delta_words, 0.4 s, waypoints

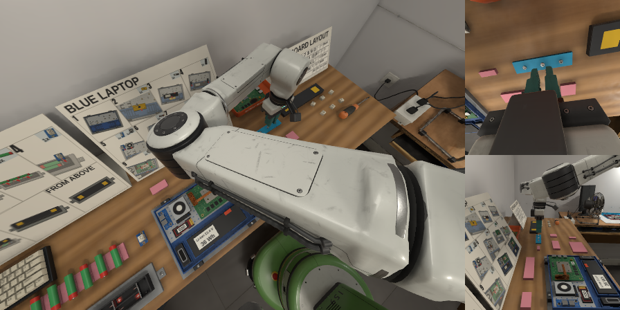R 149 511 351, 0 100 -1, 82 0 58, 14. Base. Head -35 68. Camera 568, 0 93 38, 100 0 0

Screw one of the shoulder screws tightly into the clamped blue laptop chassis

R down 34 tipaway 0 B500500500
